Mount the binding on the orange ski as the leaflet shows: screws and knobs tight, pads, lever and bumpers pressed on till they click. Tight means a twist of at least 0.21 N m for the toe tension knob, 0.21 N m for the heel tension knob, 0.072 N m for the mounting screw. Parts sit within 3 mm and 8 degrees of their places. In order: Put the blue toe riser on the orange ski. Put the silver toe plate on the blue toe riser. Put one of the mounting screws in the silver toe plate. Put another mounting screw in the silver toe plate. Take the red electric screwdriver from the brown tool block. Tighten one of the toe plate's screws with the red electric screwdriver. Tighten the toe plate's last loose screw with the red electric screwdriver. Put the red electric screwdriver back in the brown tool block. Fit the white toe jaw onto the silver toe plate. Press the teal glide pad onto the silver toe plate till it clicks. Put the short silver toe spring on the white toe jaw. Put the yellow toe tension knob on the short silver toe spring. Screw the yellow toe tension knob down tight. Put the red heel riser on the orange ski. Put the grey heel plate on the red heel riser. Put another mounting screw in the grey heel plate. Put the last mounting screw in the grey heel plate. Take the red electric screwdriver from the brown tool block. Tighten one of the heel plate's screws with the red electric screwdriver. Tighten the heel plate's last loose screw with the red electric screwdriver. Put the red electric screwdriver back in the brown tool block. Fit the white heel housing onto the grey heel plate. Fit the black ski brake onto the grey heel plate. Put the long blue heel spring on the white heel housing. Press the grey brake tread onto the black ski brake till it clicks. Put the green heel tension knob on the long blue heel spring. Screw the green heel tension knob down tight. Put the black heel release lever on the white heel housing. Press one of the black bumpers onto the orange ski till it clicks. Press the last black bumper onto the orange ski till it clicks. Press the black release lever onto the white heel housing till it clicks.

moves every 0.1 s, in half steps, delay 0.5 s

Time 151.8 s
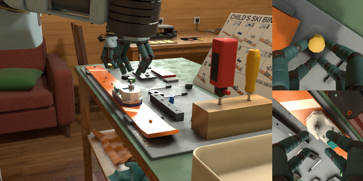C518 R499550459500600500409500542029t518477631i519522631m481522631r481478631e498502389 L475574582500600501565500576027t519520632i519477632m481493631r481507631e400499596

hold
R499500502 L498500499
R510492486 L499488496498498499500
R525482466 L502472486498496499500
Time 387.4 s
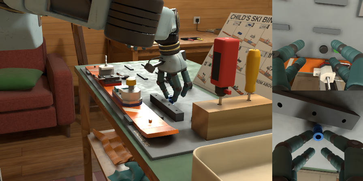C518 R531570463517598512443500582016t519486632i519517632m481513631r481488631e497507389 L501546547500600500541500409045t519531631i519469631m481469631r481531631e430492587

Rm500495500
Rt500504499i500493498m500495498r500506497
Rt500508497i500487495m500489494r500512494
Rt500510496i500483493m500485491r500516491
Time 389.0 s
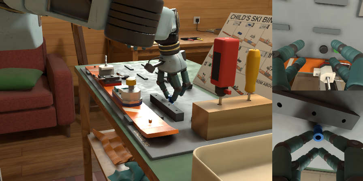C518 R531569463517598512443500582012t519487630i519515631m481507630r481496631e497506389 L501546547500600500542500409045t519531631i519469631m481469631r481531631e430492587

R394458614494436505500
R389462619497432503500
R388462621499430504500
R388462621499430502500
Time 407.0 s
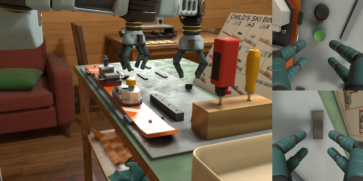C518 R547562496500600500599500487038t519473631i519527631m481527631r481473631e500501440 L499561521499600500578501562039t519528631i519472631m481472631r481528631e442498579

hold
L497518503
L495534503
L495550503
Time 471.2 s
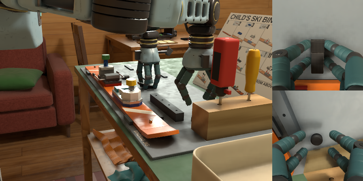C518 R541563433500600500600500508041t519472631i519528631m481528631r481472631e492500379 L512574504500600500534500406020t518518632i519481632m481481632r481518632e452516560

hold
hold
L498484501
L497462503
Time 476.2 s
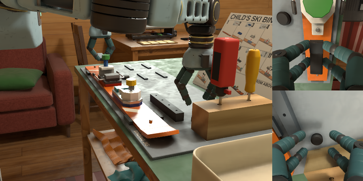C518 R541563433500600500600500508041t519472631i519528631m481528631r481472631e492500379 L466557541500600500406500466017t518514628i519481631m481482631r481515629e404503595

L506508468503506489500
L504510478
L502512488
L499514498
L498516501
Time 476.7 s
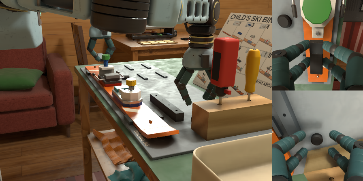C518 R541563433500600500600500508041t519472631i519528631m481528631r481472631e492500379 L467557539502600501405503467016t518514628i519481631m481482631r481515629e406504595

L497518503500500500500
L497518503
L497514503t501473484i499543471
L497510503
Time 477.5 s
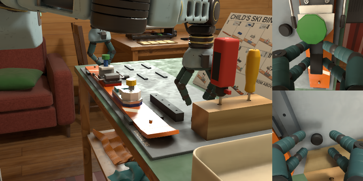C518 R541563433500600500600500508041t519472631i519528631m481528631r481472631e492500379 L468561535506600503405507470016t519514628i519481631m481482631r481515629e409506594

L498516501
L498518501
hold
hold
Lt499475487i500544469m500543470r500461472
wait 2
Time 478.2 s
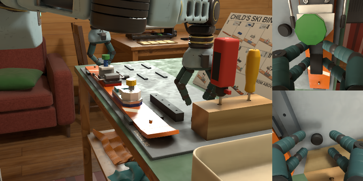C518 R541563433500600500600500508041t519472631i519528631m481528631r481472631e492500379 L468561535507600503405507469016t519514627i519481631m481482631r481515629e408506594

L498506501
L498496501
L498486501
L497478503
L493480515
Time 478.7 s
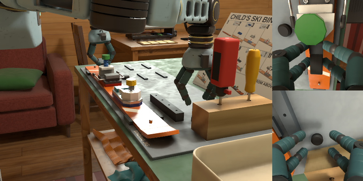C518 R541563433500600500600500508041t519472631i519528631m481528631r481472631e492500379 L468561535507600503405508469016t519514627i519481631m481482631r481515629e408506594

L488488526
L486498533
L488502534
L490504526
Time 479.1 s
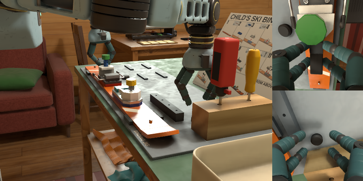C518 R541563433500600500600500508041t519472631i519528631m481528631r481472631e492500379 L468560535507600503405507470017t519514628i519481631m481482631r481515629e409506594

hold
hold
hold
hold
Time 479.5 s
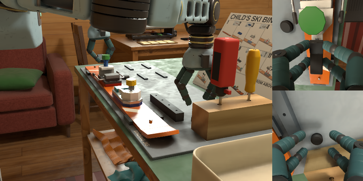C518 R541563433500600500600500508041t519472631i519528631m481528631r481472631e492500379 L467557537507600503405507470017t519514628i519481631m481482631r481515629e406504595

L502504492
L505504483
L508504475
L508506473502500501500
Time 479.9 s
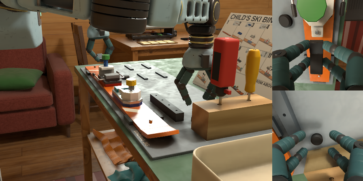C518 R541563433500600500600500508041t519472631i519528631m481528631r481472631e492500379 L466557540507600503405507469017t519514628i519481631m481482631r481515629e403503596

L506508481
L503512490
L498514499
L497516503498500499500
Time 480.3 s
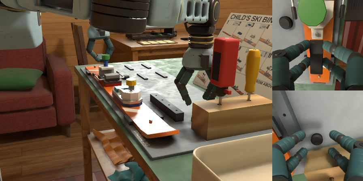C518 R541563433500600500600500508041t519472631i519528631m481528631r481472631e492500379 L467557538506600503405507470017t519514628i519481631m481482631r481515629e406504595

L497518503
L497518503
L497516503
hold
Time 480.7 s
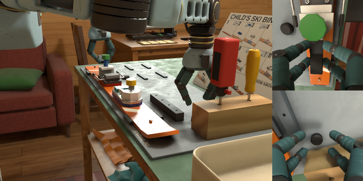C518 R541563433500600500600500508041t519472631i519528631m481528631r481472631e492500379 L468558535506600504405507470017t519514628i519481631m481482631r481515629e409506594

hold
hold
L499508504
L499512502
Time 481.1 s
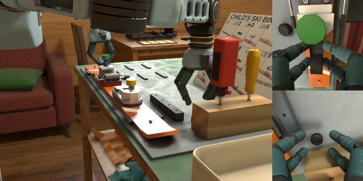C518 R541563433500600500600500508041t519472631i519528631m481528631r481472631e492500379 L468560535506600504405507470017t519514628i519481631m481482631r481515629e409506594

L499516502
L499518502
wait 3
L498504501
L498500501
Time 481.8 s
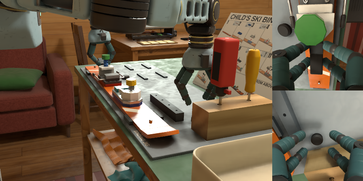C518 R541563433500600500600500508041t519472631i519528631m481528631r481472631e492500379 L468561535507600504405507470017t519514628i519481631m481482631r481515629e409507594

L498498501
L498496501
hold
L498496501
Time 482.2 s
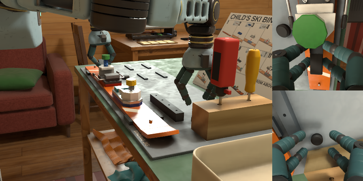C518 R541563433500600500600500508041t519472631i519528631m481528631r481472631e492500379 L468562535506600504405507470017t519514628i519481631m481482631r481515629e409507594

hold
hold
hold
hold
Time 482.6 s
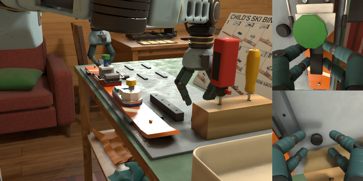C518 R541563433500600500600500508041t519472631i519528631m481528631r481472631e492500379 L468562535506600504405507470017t519514628i519481631m481482631r481515629e409507594

L498506501
L498510501
L498512501
L498514501
L498512501
hold
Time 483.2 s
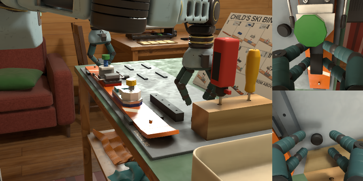C518 R541563433500600500600500508041t519472631i519528631m481528631r481472631e492500379 L468561535506600504405507470017t519514628i519481631m481482631r481515629e409507594

hold
hold
L498506501
L498502501
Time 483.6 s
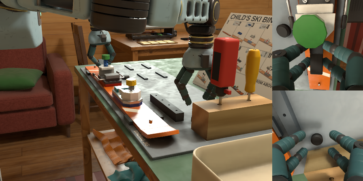C518 R541563433500600500600500508041t519472631i519528631m481528631r481472631e492500379 L468562535507600504405507470017t519514628i519481631m481482631r481515629e409507594

L498498501
L498496501
Lt500473485i500543470m500542471
hold
hold
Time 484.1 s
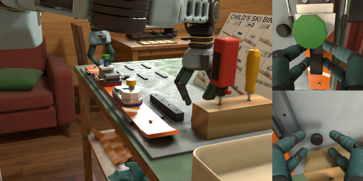C518 R541563433500600500600500508041t519472631i519528631m481528631r481472631e492500379 L468562535506600504405507470017t518514628i519481631m481482631r481515629e409507594

R497516503 L498500501t500479490i500535481m500534481r500468482
R497534503 Lt500493497i500513495m500513495r500488495
R499544504 Lt500501500i500499500m500499500r500501500
R499544502 Lt500503500i500497500m500497500r500503500
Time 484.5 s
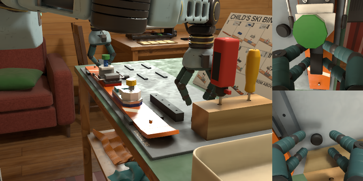C518 R541563433500600500600500508041t519472631i519528631m481528631r481472631e492500379 L468562535506600504405507470017t519514628i519481631m481482631r481515629e409507594

R499540502 L497486503t500504500i500496500m500496500r500504500e550496488
R498536501 L497464503
R499526504 L497448503
R501518502 L496448505t500503502i500498500m500498500r500504501
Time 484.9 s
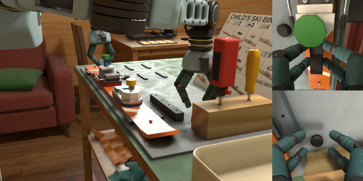C518 R541566433500600500600500508041t519472631i519528631m481528631r481472631e492501379 L468562535506600504405507470019t518515628i519480631m481481631r481516630e409507594

R505510504 L498462506t500504502r500504501
R507506504 Lt500504502r500504501
R503506505 L499494504499500502500t500503501m500499500r500503501
R501508504t500504500i500495500m500495500r500506499 Lt500502501
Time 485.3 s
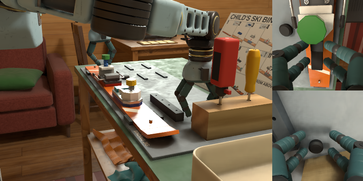C518 R542572433500600500600500508041t519472631i519528631m481528631r481472631e492503380 L468557535507600504405507470026t519519628i519476631m481477631r481520630e409505594

Lt500502501
R496506501t500504500r500505500 Lr500501500
Rt500504500i500495500m500495500r500505500
R493502502t500504500i500495500m500495500r500504500
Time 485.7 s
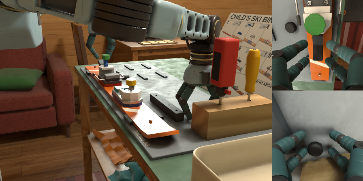C518 R543573433500600500600500508041t519472631i519528631m481528631r481472631e493503381 L468552535506600504405507470032t518523630i519475631m481476631r481523631e409503595

Rt500504500m500501500r500500501
Rt500504500i500495500m500501500r500499500
Rt500504500i500495500
Rt500504501
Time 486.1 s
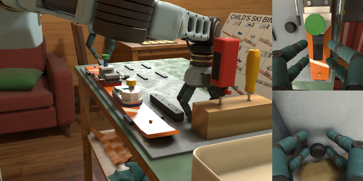C518 R543574434500600500600500508032t519476631i519524631m481524631r481477631e493503381 L468552535506600504405507470034t518525631i519475631m481475631r481524631e410503594

Rt500504500i500495500
Rt500504500i500495500
Rt500505500
Rt500505500i500495500
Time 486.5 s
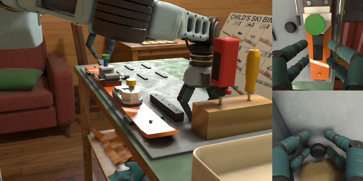C518 R543574433500600500600500508022t519481631i519519631m481524631r481478631e493503381 L468552535506600504405507470034t518525631i519475631m481475631r481525631e410503594

Rt500505500i500495500
Rt500505500
Rt500505500i500495500
Rt500505500i500495500
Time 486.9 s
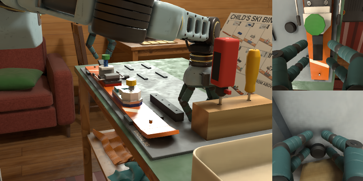C518 R542574433500600500600500508011t519486631i519513631m481524631r481477631e493503381 L468552535506600504405507470034t518525631i519475631m481475631r481525631e410503594

Rt500501499i500498499m500497499r500503499
Rt500505498i500492497m500490498r500510498
Rt500509495i500486493m500483495r500516495
Rt500511495i500484492m500481494r500518494
